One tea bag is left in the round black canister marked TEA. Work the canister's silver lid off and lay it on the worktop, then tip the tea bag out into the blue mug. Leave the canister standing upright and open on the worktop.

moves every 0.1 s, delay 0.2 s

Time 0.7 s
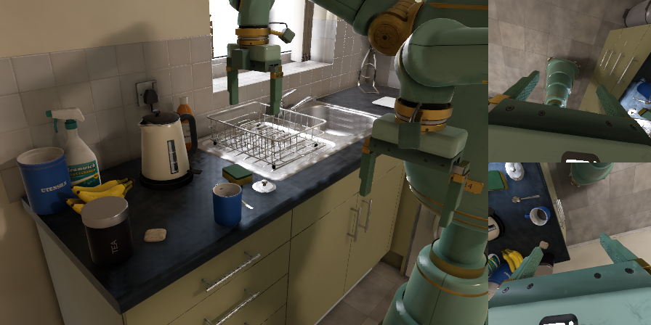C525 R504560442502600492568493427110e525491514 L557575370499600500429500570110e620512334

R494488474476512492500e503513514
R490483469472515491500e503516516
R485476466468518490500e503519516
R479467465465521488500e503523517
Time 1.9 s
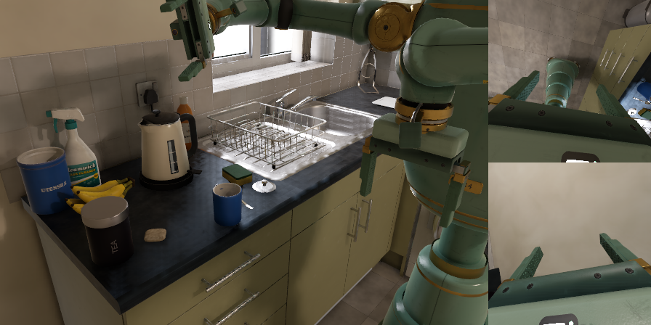C525 R466522418471514405480402492110e527516527 L558575370499600500429499570110e620512333

R428512542466536469500e495529490
R437530541470535467500e493531485
R448550536476533464500e493532482
R462559528480530465500e492528479
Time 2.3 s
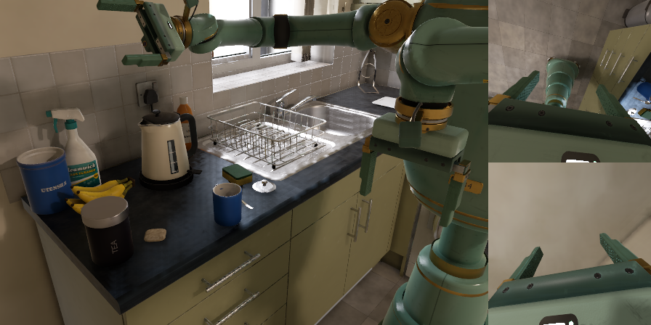C525 R435521434427492432455430556110e525529525 L558575370499600500429499570110e620512333

R477565518484526466500
R490566509487523467500
R500564502491519468500e492517476
R508558496494515470500e492511477
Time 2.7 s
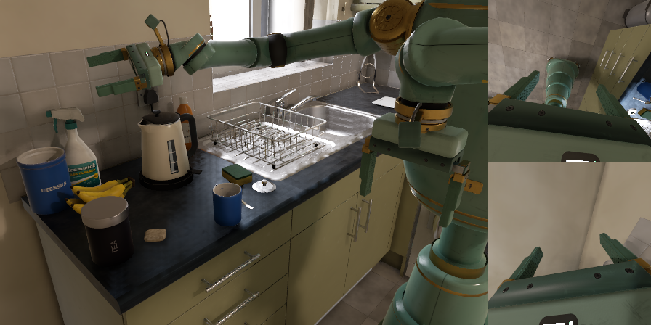C525 R420545445408519465460472588110e522541517 L558575370499600500429500570110e620512334

R514551491496512473500e493509478
R518542489498509477500e494509479
R519534489500507480500e495507481
R517526490501505484500e496504484
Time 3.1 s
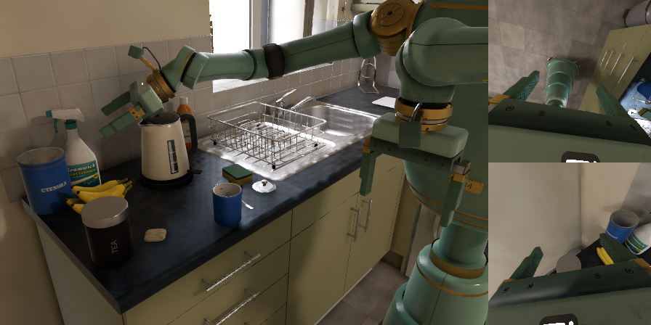C525 R424569442417553479473495596110e519546508 L558575370499600500429500570110e620512334

R514519491501503488500
R510512494500502491500
R507506496500501495500
hold
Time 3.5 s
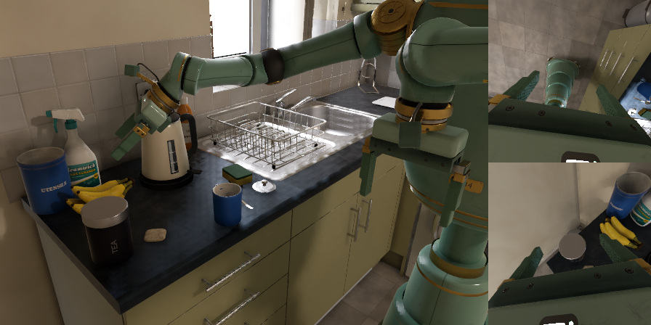C525 R430579438429569485478500598110e517549501 L558575370499600500429500570110e620512334

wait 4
R500499501
hold
hold
hold
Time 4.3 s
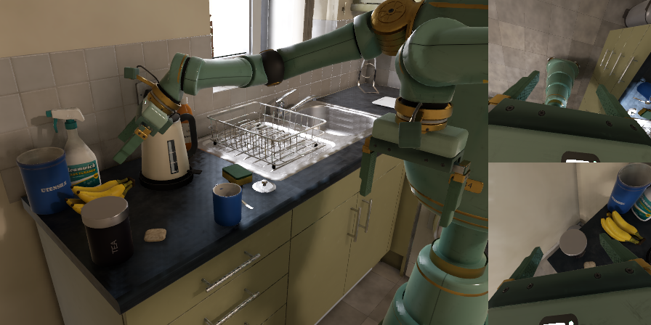C525 R431580438431571485479500598110e517549500 L558575370499600500429500570110e620512334

R501501500 L501502500
R501507500e499504501 L500507500e499501501
R501515500e498511501 L500514500e499504501
R500522500e498517501 L500521500e498510501
R500525500e498519501 L500525500e498515500
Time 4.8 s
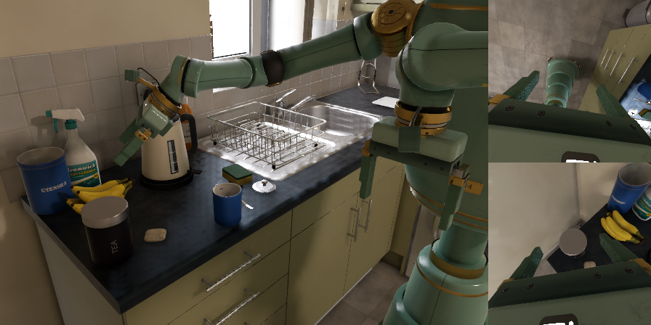C525 R431582438431571485479500598110e517550500 L558578369499600500429500570110e620512334

R500523500e498519501 L501523500e498517500
R501521500e498520501 L501522500e498517499
R501520500e498520501 L501521500e498517499
R500521500e498520501 L500521501e498518499
